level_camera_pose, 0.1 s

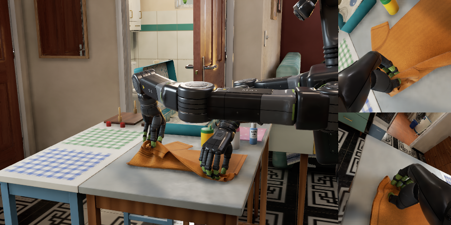R 151 445 1109, -1 100 -2, -66 -2 -75, 22, tips 16 32 122, 21 67 125, 4 70 125, -12 68 122, -28 69 109. L -55 386 1238, -14 93 -33, -35 -36 -87, 4, tips 15 -37 124, 21 -54 126, 4 -56 125, -12 -49 122, -28 -51 109. Base. Camera 460, 0 22 98, 100 2 0
R538611527499600498434498425022t500500500i500500500m500500500r500500500l500500500 L486596559486593467465464413004t500500500i500500500m500500500r500500500l500500500 B500500500

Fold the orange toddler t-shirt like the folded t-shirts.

R538612528498600498434497425015t501504500i500497499m500498500r500497500l501497500 L486596559486593467465464413001t500498500i500501499m500501499
